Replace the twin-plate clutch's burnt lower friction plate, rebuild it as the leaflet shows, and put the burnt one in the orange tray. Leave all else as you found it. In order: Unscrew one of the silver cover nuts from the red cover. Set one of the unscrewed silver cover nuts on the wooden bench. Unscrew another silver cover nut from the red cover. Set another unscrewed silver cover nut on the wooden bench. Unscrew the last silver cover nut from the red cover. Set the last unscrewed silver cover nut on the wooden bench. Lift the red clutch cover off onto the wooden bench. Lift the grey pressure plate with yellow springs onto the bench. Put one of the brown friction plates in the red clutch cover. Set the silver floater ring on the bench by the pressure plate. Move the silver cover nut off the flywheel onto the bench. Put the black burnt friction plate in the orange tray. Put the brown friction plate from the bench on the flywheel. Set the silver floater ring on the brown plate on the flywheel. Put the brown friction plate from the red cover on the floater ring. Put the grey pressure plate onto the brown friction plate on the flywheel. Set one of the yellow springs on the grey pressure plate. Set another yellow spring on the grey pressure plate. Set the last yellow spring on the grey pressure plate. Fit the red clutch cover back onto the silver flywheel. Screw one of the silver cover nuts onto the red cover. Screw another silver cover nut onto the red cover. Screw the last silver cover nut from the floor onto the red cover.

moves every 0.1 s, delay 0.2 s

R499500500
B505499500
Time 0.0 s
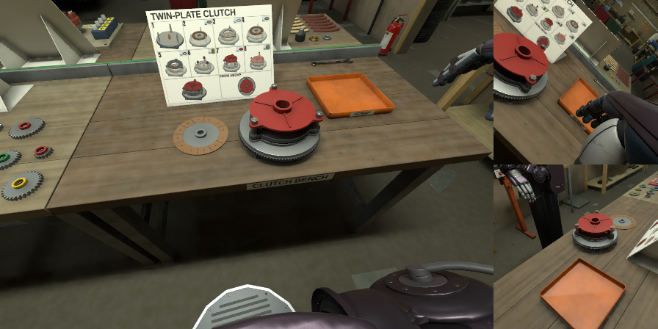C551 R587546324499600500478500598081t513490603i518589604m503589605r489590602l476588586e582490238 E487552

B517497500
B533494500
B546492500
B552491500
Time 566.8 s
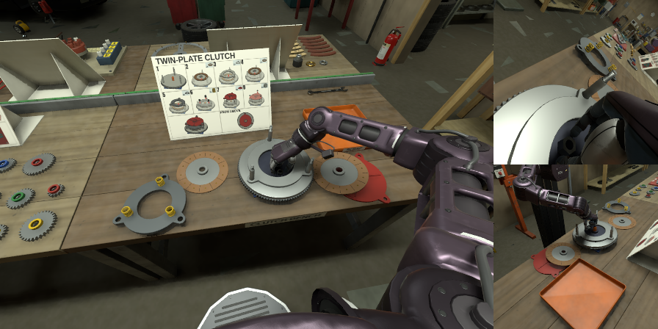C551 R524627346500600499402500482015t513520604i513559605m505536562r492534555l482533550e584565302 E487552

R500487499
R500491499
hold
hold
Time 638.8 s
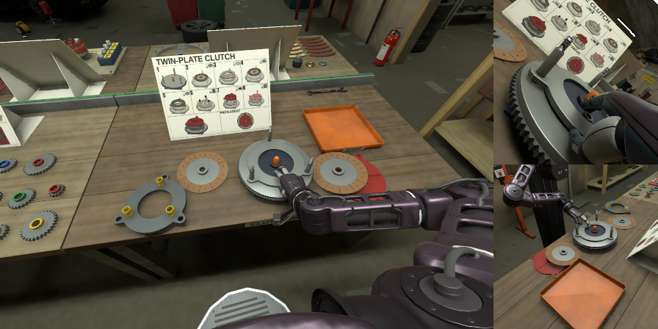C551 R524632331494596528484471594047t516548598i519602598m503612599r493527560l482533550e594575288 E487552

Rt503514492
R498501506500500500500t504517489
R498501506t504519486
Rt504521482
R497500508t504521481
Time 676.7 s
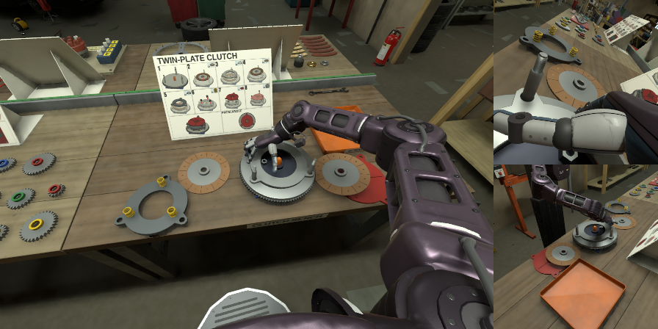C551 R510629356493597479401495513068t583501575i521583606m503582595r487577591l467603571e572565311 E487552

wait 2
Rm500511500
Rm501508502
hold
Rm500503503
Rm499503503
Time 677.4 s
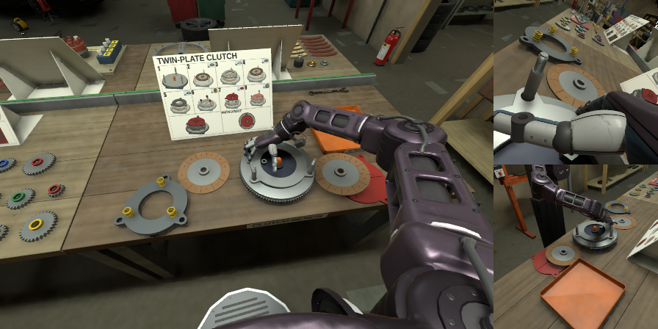C551 R510629356493597479401495513073t583501575i520584606m504589596r486578591l467603571e572565311 E487552

Rm499504502
Rm500503501
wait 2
Rm500489505
Rm500487504
Rm499488504
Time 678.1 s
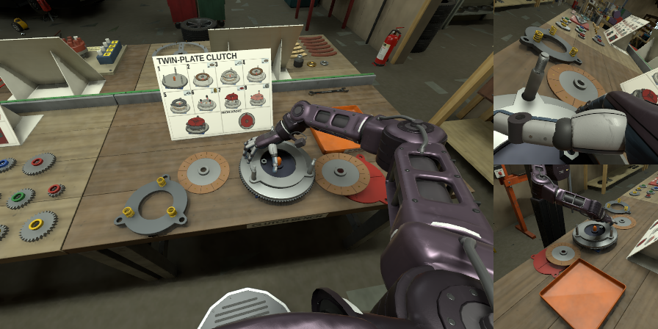C551 R510629356492597479401495513074t583502575i520584606m503592601r486579591l467603571e572565311 E487552

Rm499487503
Rm499488503
Rm500486502
Rm501484501
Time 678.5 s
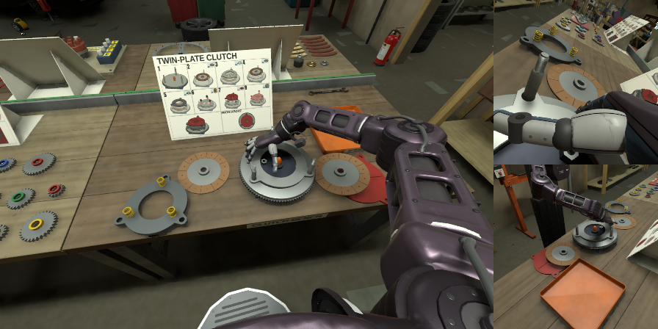C551 R510629356492597479401495513069t583502575i520584606m502583605r486578591l467603571e572565311 E487552

Rm501485500
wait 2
Rr500509501
Rr502504503
Rr504498504
Rr503497504
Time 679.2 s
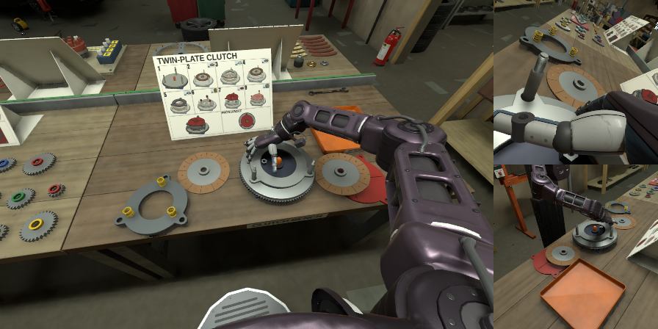C551 R510629356492597479401495513068t583501575i520583606m501580607r486579591l467603571e572565311 E487552

Rr501500504
Rr499500504
Rr498501503
R512500497r497504502
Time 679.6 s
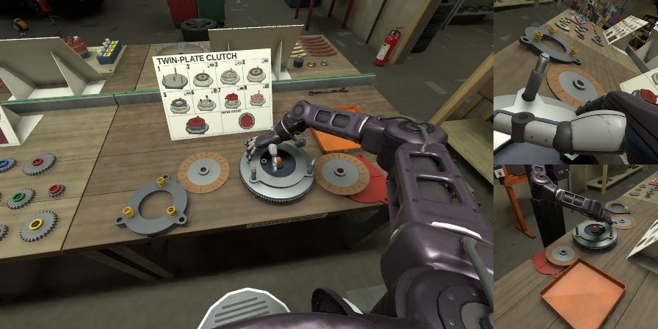C551 R510629356492598479401495513069t583501575i520584606m501582607r489582597l467603571e572565311 E487552

Rr497508500
Rr499510499
Rr501507498
hold
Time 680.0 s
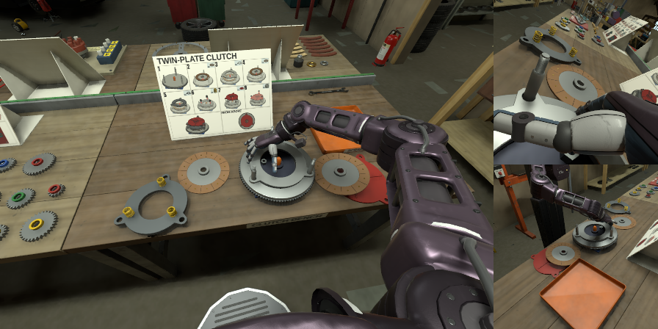C551 R510629356492598479401495513069t583501575i520584606m501582607r486587599l467603571e572565311 E487552

hold
Rr502486504
Rr502482504
Rr500483503
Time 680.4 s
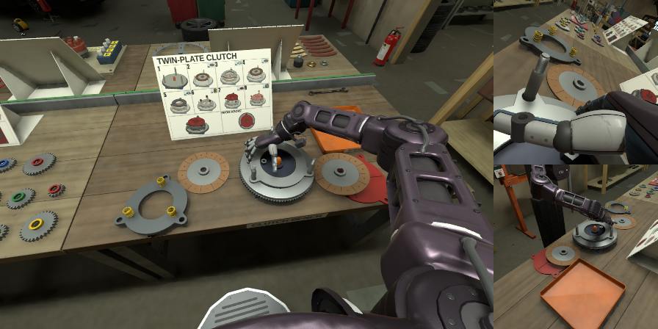C551 R510629356492598479401495513069t583502575i520584606m501582607r487593598l467603571e572565311 E487552

Rr500485502
Rr499483501
Rr500481499
Rr500481499
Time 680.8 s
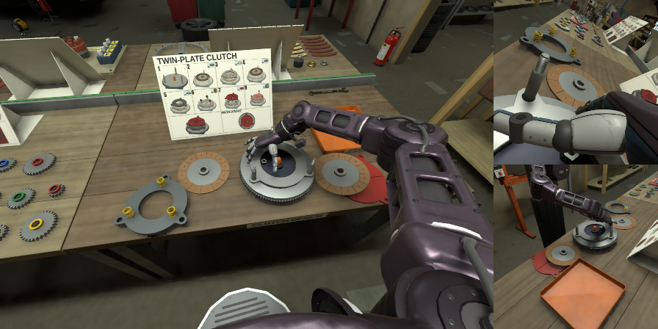C551 R510629356492598479401495513069t583501575i520583606m501581607r487579602l467603571e572565311 E487552

hold
hold
R514499497499500497500r502483499
R514497497499500494500
R514495496499501492500e501488502
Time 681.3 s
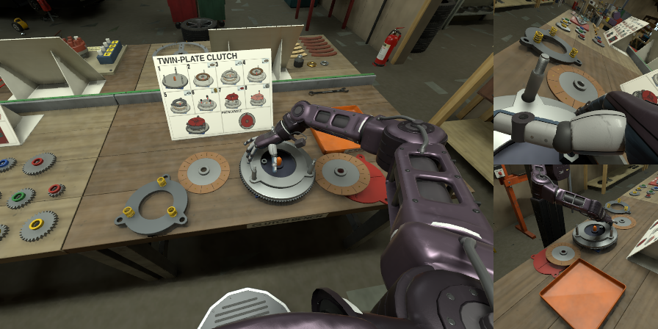C551 R510629356492597479401495513067t583501575i520582606m501580607r486576602l467603571e572565312 E487552

R515494496499501492500e502487501
R515493496500501493500e501488502
R515492496500501494500
R514491497500501495500
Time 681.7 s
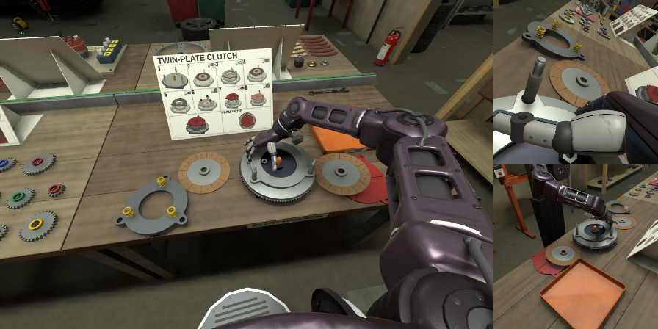C551 R511627355503597477401505512068t583501575i520582606m500581607r486577603l467603571e570560313 E487552

R514491497500500496500
hold
R515493497
hold
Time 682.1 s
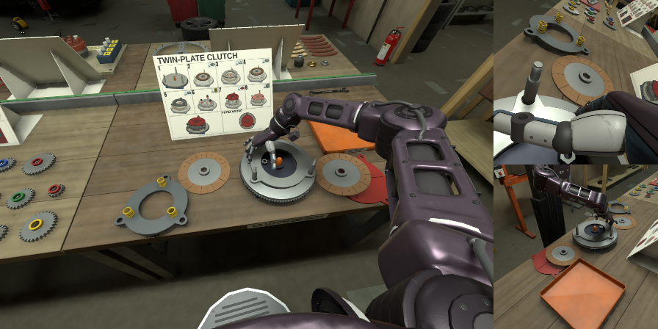C551 R511626355509597476401512512069t583501575i520583606m500582607r485578603l467603571e569559314 E487552

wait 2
R515494497
R515493497
R514492497
R514492497
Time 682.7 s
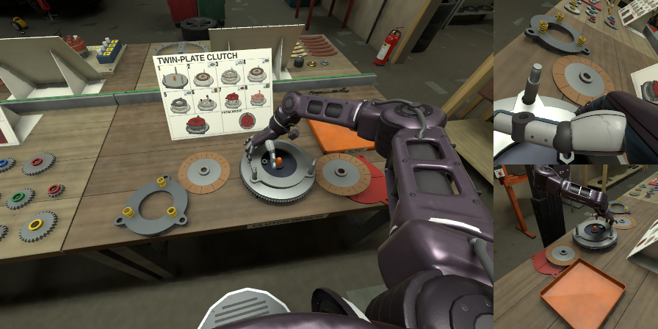C551 R511625355510597476402513512069t583501575i520583606m500583607r485579603l467603571e569558314 E487552

R514492497
R514493497
R514493497
R514493497
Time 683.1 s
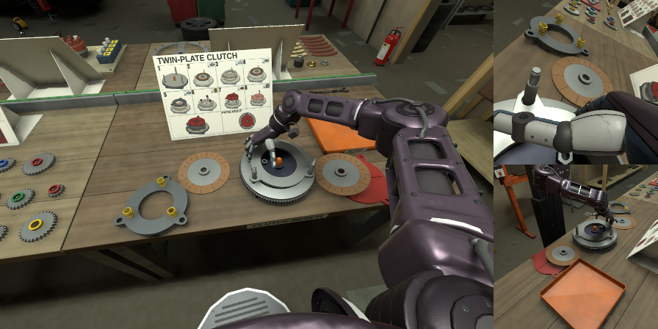C551 R511624355510597476402513512069t583501575i520583606m500582607r485579603l467603571e569558314 E487552

hold
hold
Rt490499510
Rt473511520
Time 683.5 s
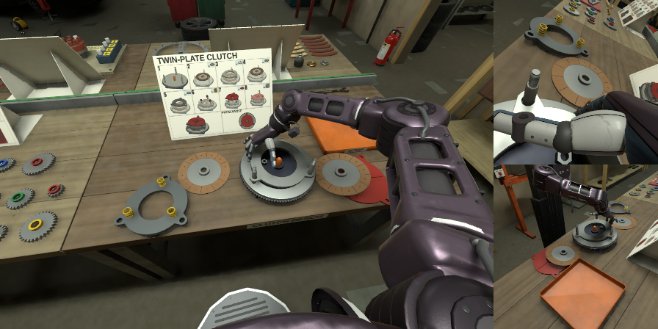C551 R511624355510597476402513512069t583501575i520583606m500583607r485579603l467603571e569557314 E487552

Rt473513519
Rt473510514
Rt475503509
Rt476501507
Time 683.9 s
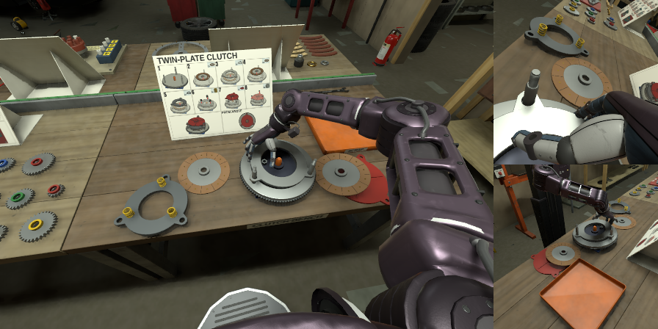C551 R511624355510597476402513512058t554512597i520583606m500583607r485579603l467603571e569557314 E487552

Rt478500504
Rt480501502
Rt481502501
hold
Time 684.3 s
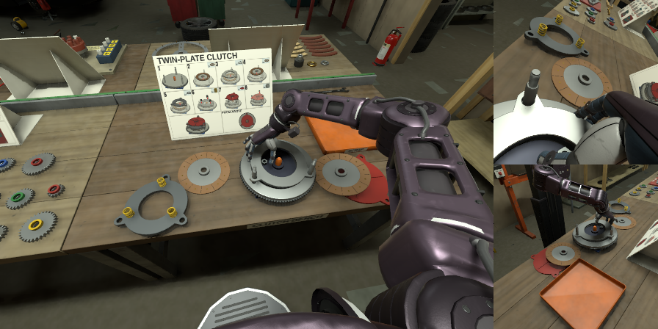C551 R511624355510597476402513512058t528513604i520583606m500583607r485579603l467603571e569557314 E487552

Rt494501500
hold
hold
R514495497501501503500
R515497497501501505500
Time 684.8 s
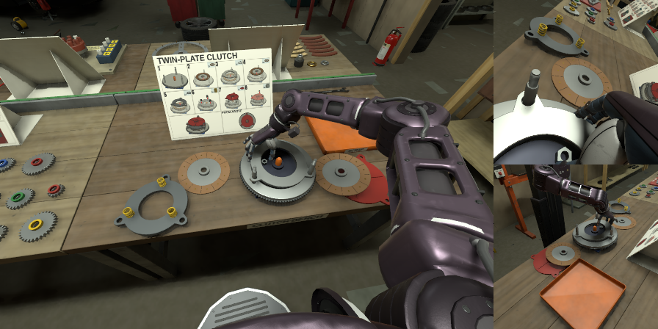C551 R511624355510597476402513512056t513515604i520583606m500583607r485579603l467603571e569557314 E487552

R516497497502501506500
R516498497502501507500
R516499497502501508500
R516500497501501509500
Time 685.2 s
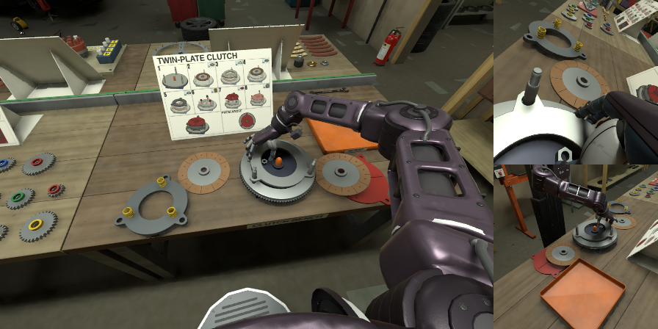C551 R511624355503597477401506512056t513515604i520583606m500582607r485578603l467603571e571559313 E487552

R516500497501501509500
R517501497502501509500
R517501497502501508500
R517500497501501507500
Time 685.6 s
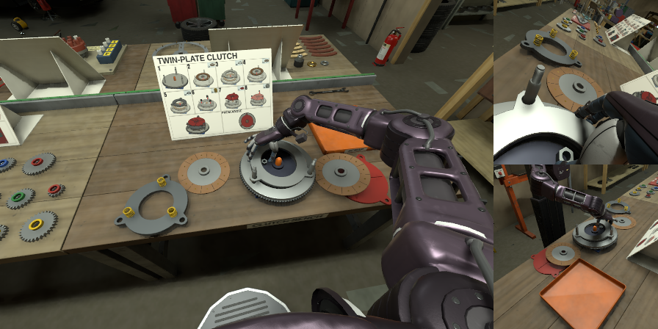C551 R511625356492597478401494512056t513515604i520583606m500582607r485578603l467603571e574563311 E487552

hold
R516499497501501502500
hold
hold
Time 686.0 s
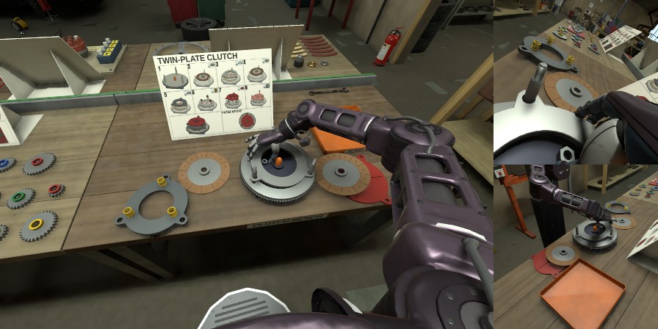C551 R511626356486597479401489512056t513515604i520583606m500582607r485578603l467603571e575565310 E487552

R516499497501501502500
R516499497501501503500
R516500496501501504500
R516500496501500504500
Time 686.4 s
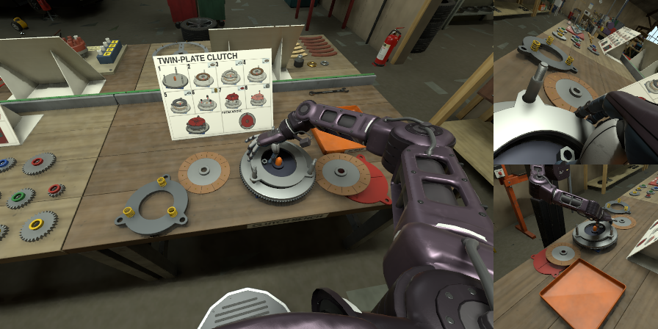C551 R511626356484597480402487513056t513515604i520583606m500582607r485578603l467603571e575566310 E487552

R516500497501500503500
hold
R516499496500501501500
hold
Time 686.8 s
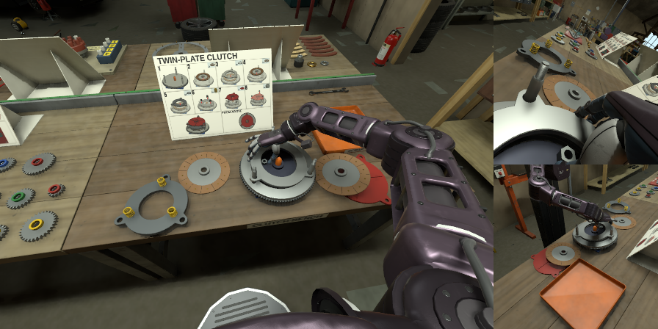C551 R511627356481596480402483512056t513515604i520583606m500582607r485578603l467603571e575567309 E487552

hold
Rt500516500
Rt500518500
hold
Rt500510499
